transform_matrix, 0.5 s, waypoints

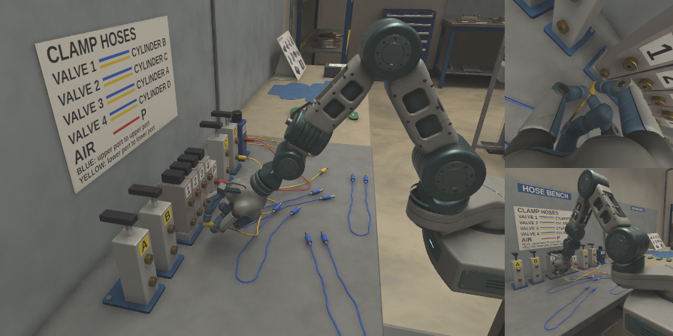R 676 125 57, 66 2 -75, 3 -100 0, 3, tips 0 -14 158, 27 0 159, 0 8 157, 23 0 99. Base. Camera 407 831 606, 22 -86 -46, -97 -24 -1
matrix: 0.750 0.027 0.661 0.676 0.019 -1.000 0.019 0.125 0.661 -0.002 -0.750 0.057; gripper: 0.003; thumb: 0.000 -0.014 0.158; index: 0.027 0.000 0.159; middle: 0.000 0.008 0.157; ring: 0.023 0.000 0.099
base: 0.000 0.000 0.000

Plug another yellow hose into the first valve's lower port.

matrix: 0.744 0.036 0.667 0.680 0.024 -0.999 0.026 0.124 0.667 -0.003 -0.745 0.057; gripper: 0.000; thumb: 0.000 -0.004 0.154; index: 0.026 0.000 0.159; middle: 0.000 -0.004 0.150
